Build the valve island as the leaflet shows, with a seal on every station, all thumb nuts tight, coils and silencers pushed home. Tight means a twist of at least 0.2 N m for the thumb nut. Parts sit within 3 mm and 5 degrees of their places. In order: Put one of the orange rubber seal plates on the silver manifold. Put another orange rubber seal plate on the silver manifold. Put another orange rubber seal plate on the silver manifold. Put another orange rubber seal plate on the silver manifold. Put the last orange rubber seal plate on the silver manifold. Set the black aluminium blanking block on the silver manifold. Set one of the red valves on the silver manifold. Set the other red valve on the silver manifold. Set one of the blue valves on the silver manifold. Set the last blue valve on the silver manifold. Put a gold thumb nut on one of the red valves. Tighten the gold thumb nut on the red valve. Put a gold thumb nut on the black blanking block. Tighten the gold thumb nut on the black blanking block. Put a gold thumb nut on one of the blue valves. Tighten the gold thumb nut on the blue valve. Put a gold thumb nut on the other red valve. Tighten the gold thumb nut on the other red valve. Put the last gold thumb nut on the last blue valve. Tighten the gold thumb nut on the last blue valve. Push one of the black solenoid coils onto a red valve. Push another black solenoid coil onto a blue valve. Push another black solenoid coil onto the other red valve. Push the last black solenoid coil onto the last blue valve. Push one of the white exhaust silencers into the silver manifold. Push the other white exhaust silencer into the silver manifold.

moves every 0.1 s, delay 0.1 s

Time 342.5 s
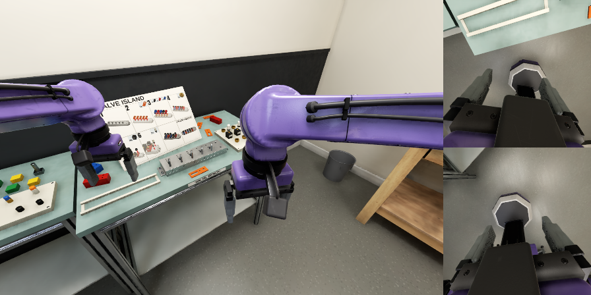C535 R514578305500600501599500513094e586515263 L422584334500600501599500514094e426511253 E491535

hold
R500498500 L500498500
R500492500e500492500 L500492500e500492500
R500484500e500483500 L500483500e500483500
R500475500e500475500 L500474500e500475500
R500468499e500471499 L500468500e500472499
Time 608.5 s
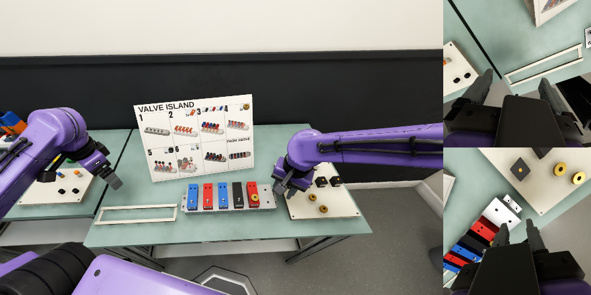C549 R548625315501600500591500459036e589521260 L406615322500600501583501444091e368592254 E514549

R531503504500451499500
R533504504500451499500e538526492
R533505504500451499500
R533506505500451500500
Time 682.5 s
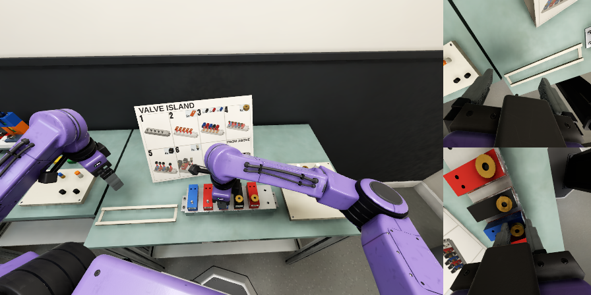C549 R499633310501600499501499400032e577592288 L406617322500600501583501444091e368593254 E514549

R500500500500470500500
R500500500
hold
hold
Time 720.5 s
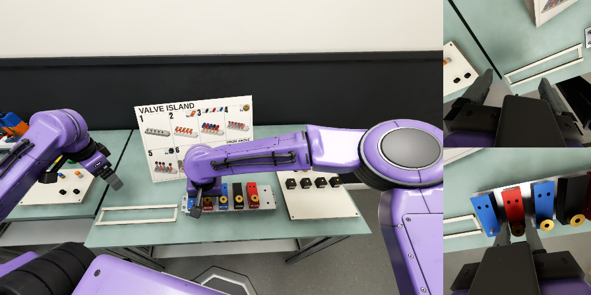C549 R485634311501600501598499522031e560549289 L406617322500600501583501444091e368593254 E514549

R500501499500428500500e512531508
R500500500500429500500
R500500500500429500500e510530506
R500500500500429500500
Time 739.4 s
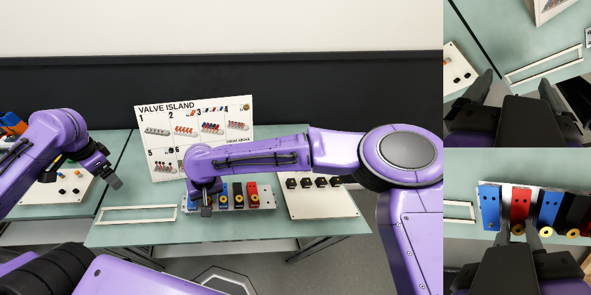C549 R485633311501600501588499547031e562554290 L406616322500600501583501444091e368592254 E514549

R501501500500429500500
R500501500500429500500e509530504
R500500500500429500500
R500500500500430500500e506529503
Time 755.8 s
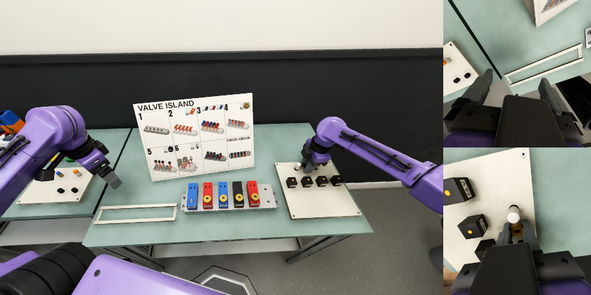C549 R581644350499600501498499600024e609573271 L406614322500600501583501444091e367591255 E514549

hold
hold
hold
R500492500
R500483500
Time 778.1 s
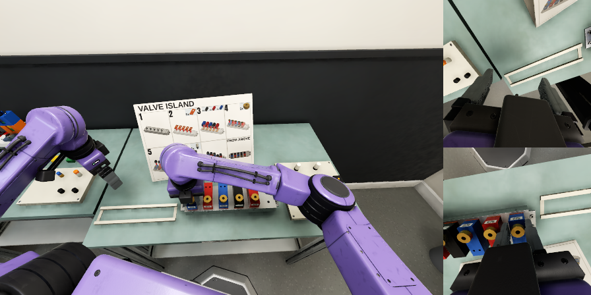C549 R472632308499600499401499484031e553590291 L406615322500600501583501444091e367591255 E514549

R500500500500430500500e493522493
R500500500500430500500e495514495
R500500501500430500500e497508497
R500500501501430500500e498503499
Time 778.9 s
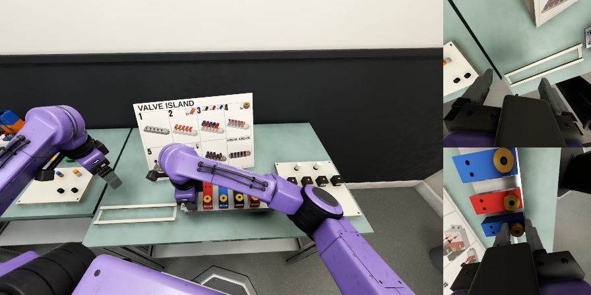C549 R473631309501600499515499401031e550598288 L406614322500600501583501444091e367591255 E514549

R500500500500462500500e488525487
R500500500500478500500
hold
hold
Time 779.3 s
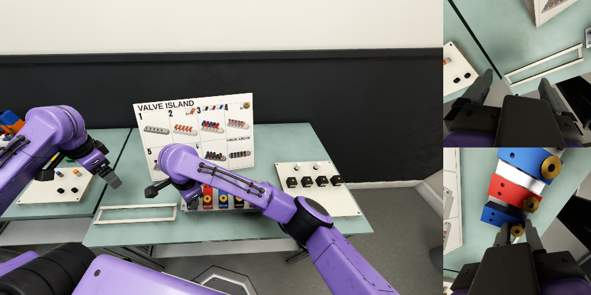C549 R473631310501600500562499421031e546606284 L406614322500600501583501444091e367591255 E514549

hold
hold
R500500500500500500469
hold
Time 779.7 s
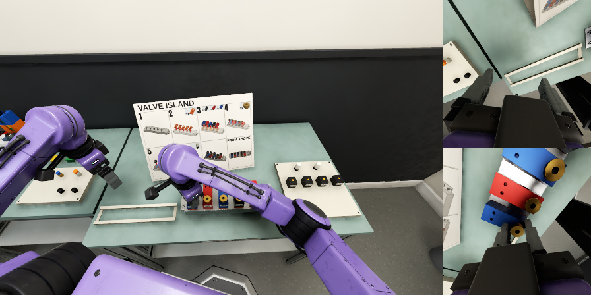C549 R473632310501600500563499422030e546606284 L406614322500600501583501444091e367591255 E514549

hold
hold
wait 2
R500500499500513500500
R500500499500527500500e509484509
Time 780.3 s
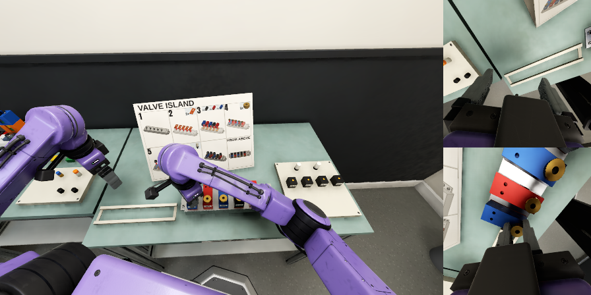C549 R473632310501600500562499422023e546606284 L406614322500600501583501444091e367591255 E514549

R500499499500545500500
R501499499500558500500e512476512
R501499500500566500500
R501499500500569500500e509478509
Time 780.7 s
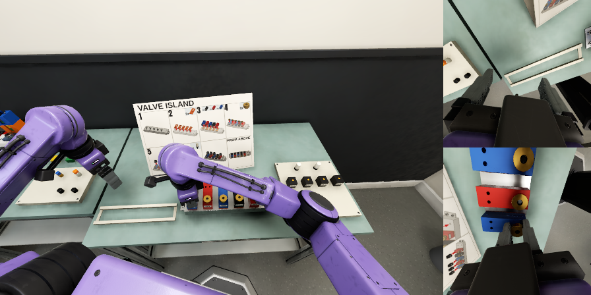C549 R473632309501600499509499400023e550599288 L406614322500600501583501444091e367591255 E514549

R501499500500570500500
R501499500500570500500e507477507
R501499499500571500500
R501499499500571500500e506477506
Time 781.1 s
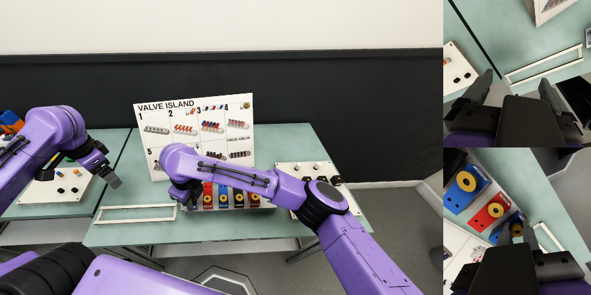C549 R472632308500600499436499423023e552592290 L406614322500600501583501444091e367591255 E514549

R501499499500571500500
R501499499500571500500e504477505
R501499499500570500500
R501499499500570500500e502477503
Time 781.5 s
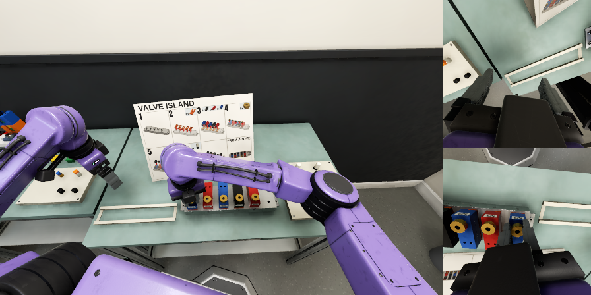C549 R471632308499600500400499491023e554584292 L406614322500600501583501444091e367591255 E514549

R500499499500570500500
R500499498500571500500e501476502
R500499499500571500500
R500499499500571500500e500475501
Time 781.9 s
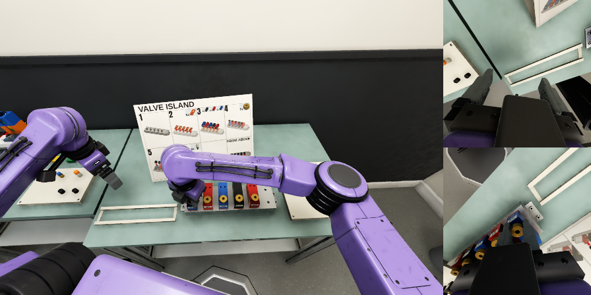C549 R471632309499600500423499563023e554576293 L406615322500600501583501444091e367591254 E514549

R500499499500571500500
R500499499500571500500e498475499
R500499499500570500500
R500499499500570500500e497477498
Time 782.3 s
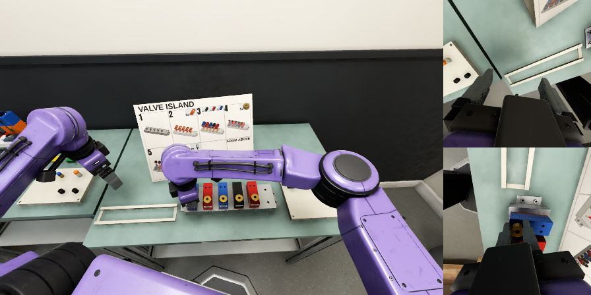C549 R471632310499600501490499600023e554568293 L406615322500600501583501444091e367591254 E514549

R500499499500570500500e497479497
R500499499500571500500e496479497
R500499499500571500500
R500499499500571500500e493474494
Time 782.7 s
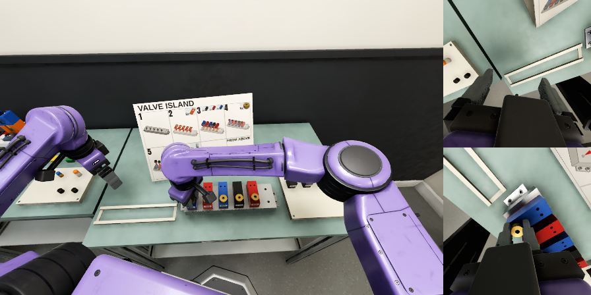C549 R471632311500600501556500583023e553562292 L406614322500600501583501444091e367591254 E514549

R500499499500570500500
R500499499500570500500e491474492
R500499499500570500500
R500499499500570500500e488474490
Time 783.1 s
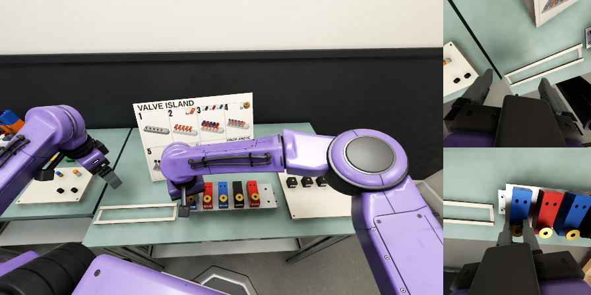C549 R472632311500600501599500510023e549551289 L406614322500600501583501444091e367591255 E514549

R500499499500571500500
R500499499500571500500e486475488
R500499499500571500500
R500499499500568500500e486480488
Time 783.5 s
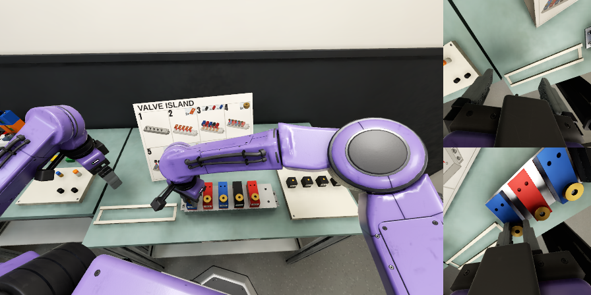C549 R473632310501600500577500437023e545543285 L406614322500600501583501444091e367591255 E514549

R500499499500559500500e490487491
R500499499499547500500e495493495
R500499499500530500500
R501499499500516500500
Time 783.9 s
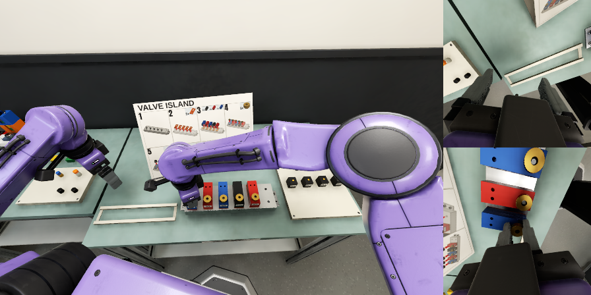C549 R473632309501600500531500405023e542539283 L406614322500600501583501444091e367591255 E514549

hold
hold
hold
hold
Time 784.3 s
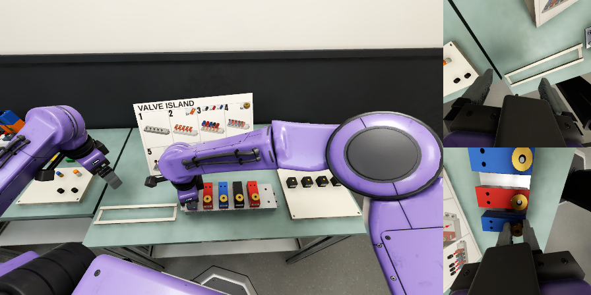C549 R473632309501600500526500403023e542538283 L406614322500600501583501444091e367591254 E514549

R501499499500500500515
R501499499500500500508
hold
hold
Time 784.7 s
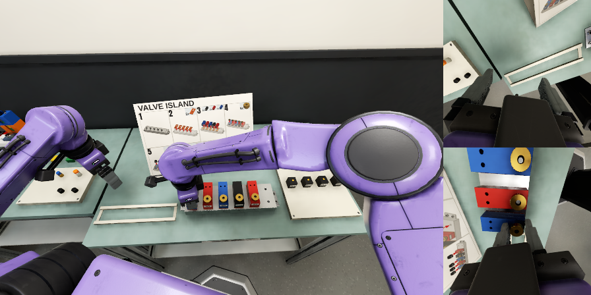C549 R473632309501600500525500403031e542538283 L406614322500600501583501444091e367591255 E514549

R500500501500492500500
R499499500500480500500e505509506
R500499500500464500500
R500499499500449500500e513520512
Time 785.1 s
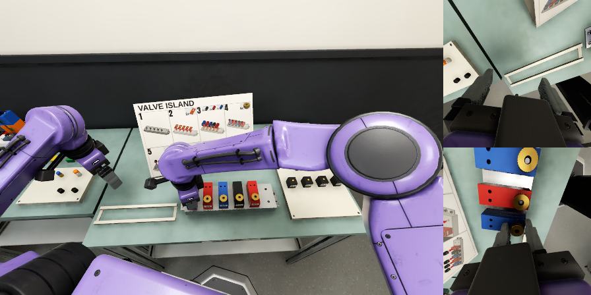C549 R473631309501600500542500409031e543540284 L406614322500600501583501444091e367591255 E514549

R500500500500438500500
R500501500500433500500e514527514
R501501501500431500500
R500501500500430500500e513529512
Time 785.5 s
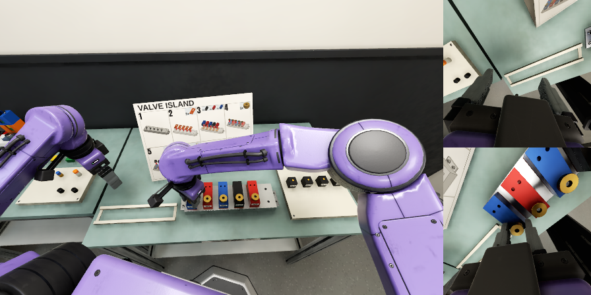C549 R473631310501600500591500459031e548548288 L406614322500600501583501444091e367591255 E514549

R501500500500430500500
R500500500500430500500e510529509
R501500500500430500500e509529507
R500500500500430500500
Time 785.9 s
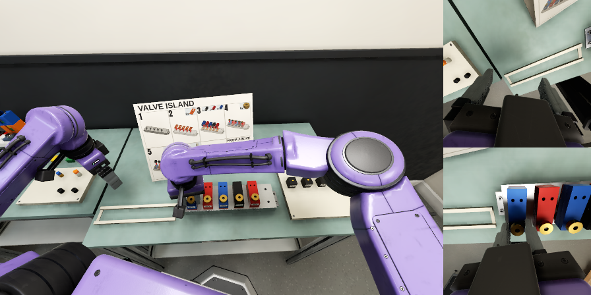C549 R472631311500600500594500535031e552557291 L406614322500600501583501444091e367591255 E514549

R500501500501430500500e506528505
R500500500501430500500e505528505
R500500500501430500500
R500500500500430500500e503527503
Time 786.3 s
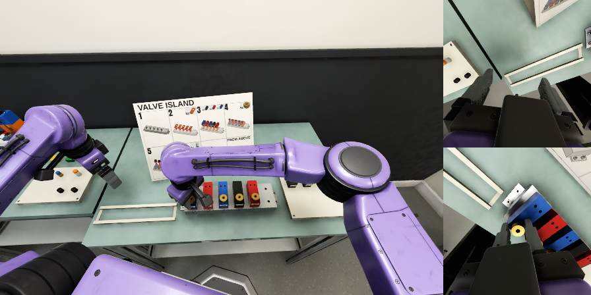C549 R471632310499600501541500591031e554566293 L406614322500600501583501444091e367591255 E514549

R500500500500430500500e502528501
R500500500500430500500 Le500502501
R500500500501430500500
R500500500501430500500e500525499
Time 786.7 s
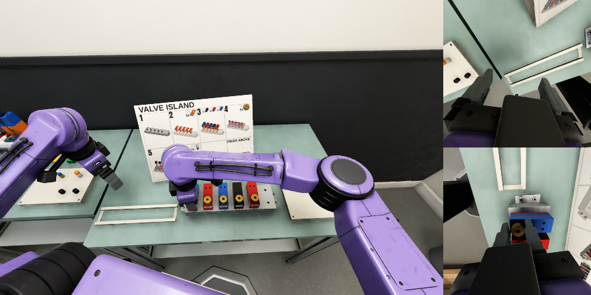C549 R471632310499600500465500594031e554576293 L406615322500600501583501444091e367591255 E514549

R500499500501430500500
R500500499500430500500e498524498
R500500499500430500500
R500501500500430500500e497526496
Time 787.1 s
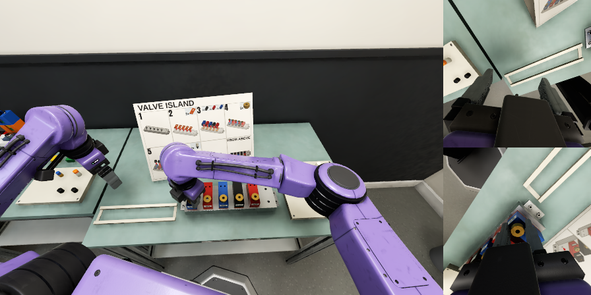C549 R471631309499600499409499542031e554582293 L406614322500600501583501444091e367591255 E514549

R501501500500430500500e496525495
R501500500500430500500e495526494
R501500500501430500500
R500500500501430500500e494523493
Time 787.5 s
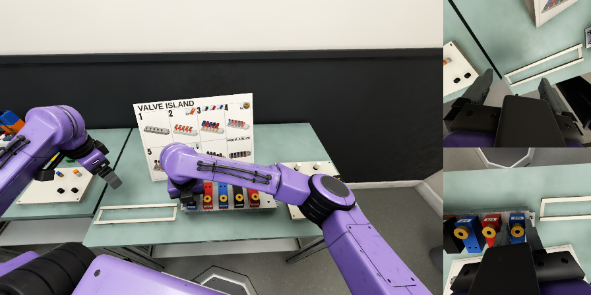C549 R472632308500600499406499466031e553590291 L406614322500600501583501444091e367591255 E514549

R500500500501430500500
R500500500500430500500
R500500500500430500500
R500500500500430500500
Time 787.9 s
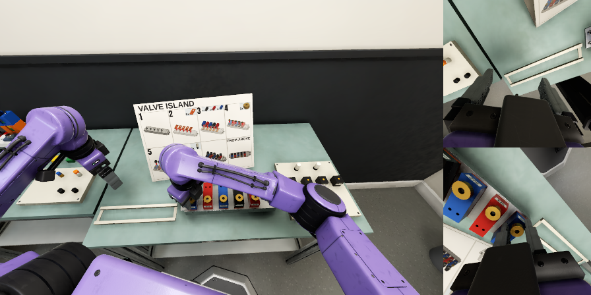C549 R473632308500600499458499409031e551596289 L406615322500600501583501444091e367591255 E514549

R500500500500430500500
R501500500500430500500e492519492
R501500499500436500500
R501500500500446500500e491520490
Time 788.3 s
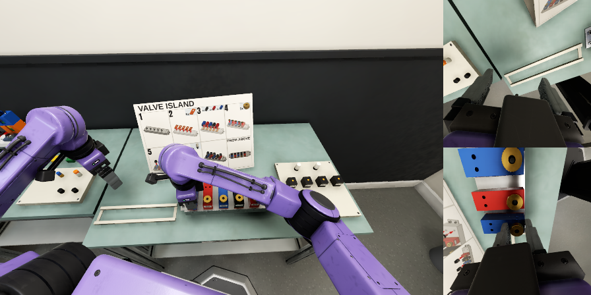C549 R473632309501600499533499406031e549602287 L406614322500600501583501444091e367591255 E514549

R500500500500462500500e491517491
R500501500500478500500
hold
hold
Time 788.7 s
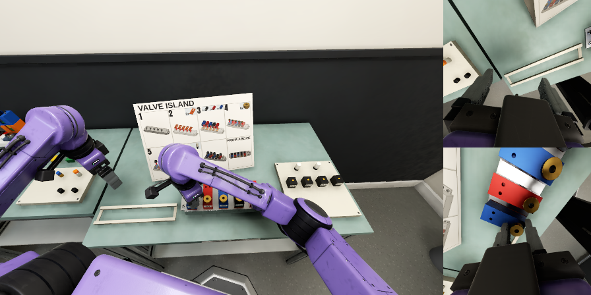C549 R473632310501600500562499422031e547606284 L406614322500600501583501444091e367591255 E514549

hold
hold
R500499500500500500469
hold
hold
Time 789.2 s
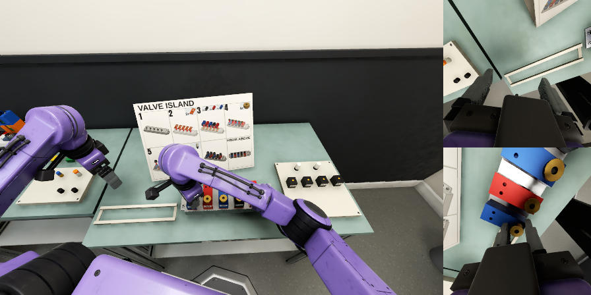C549 R473632310501600500563499422024e547606284 L406614322500600501583501444091e367591255 E514549

hold
hold
hold
R500499498500512500500
R500499498500526500500e508485508
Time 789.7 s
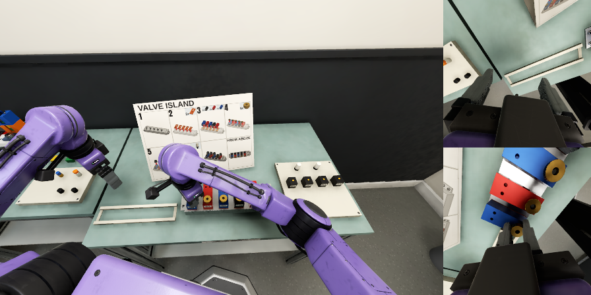C549 R473632310501600500562499422023e547605284 L406614322500600501583501444091e367591255 E514549

R500499498500544500500
R500499498500558500500
R500499498500567500500e510475512
R500499499500571500500
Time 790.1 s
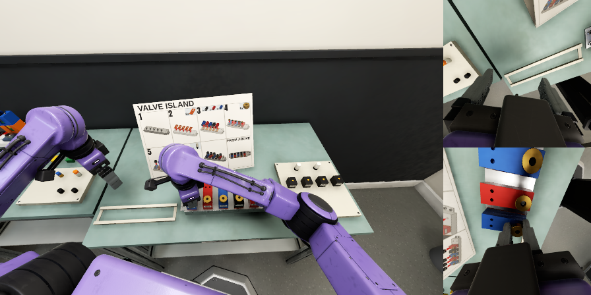C549 R473632309501600499519499402023e550599288 L406614322500600501583501444091e367591255 E514549

R500499499500572500500e507477509
R500499499500573500500
R500499499500573500500e506476506
R500499499500573500500
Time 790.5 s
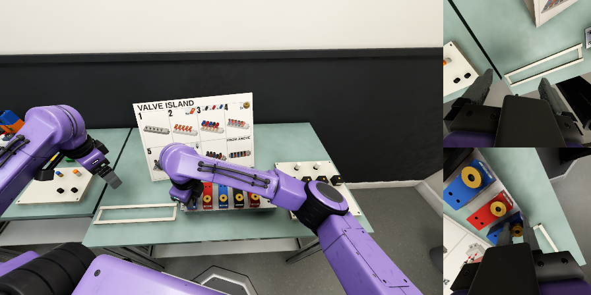C549 R472631308500600499443499418023e553590291 L406614322500600501583501444091e367591255 E514549

R500499499500572500500e504476505
R500499499500572500500
R500499499499572500500e503477504
R500499499499572500500
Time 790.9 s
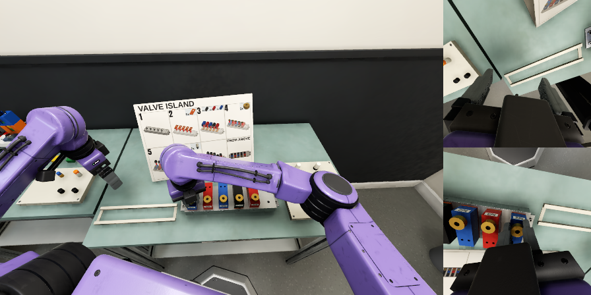C549 R472632308500600500403500474023e554585292 L406615322500600501583501444091e367591255 E514549

R500499499500572500500e501476502
R500499499500573500500
R500499499500573500500e500475501
R500499499500572500500
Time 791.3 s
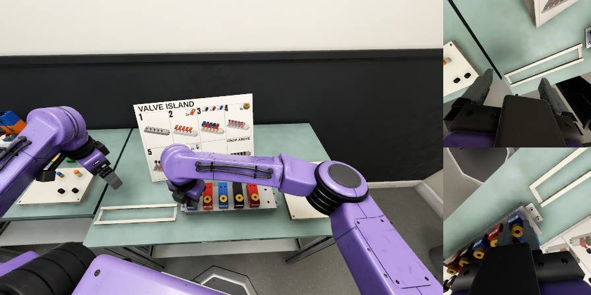C549 R471633309499600500414499551023e554578293 L406615322500600501583501444091e368592254 E514549

R501499499500572500500e499475500
R501499500500572500500
R501499500500572500500e497474498
R501499499500573500500e497479497
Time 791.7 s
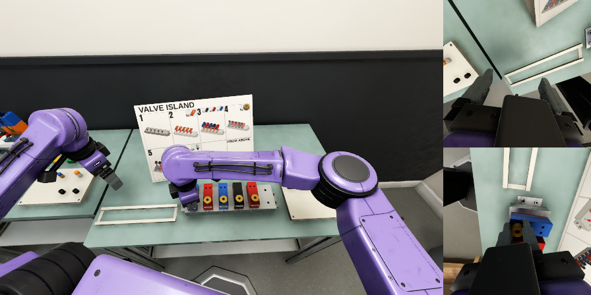C549 R471634310499600501487499599023e554568293 L406616322500600501583501444091e368592254 E514549

R501499499500573500500
R501499499500572500500e495477496
R501499499500572500500
R500499499500572500500e492474494
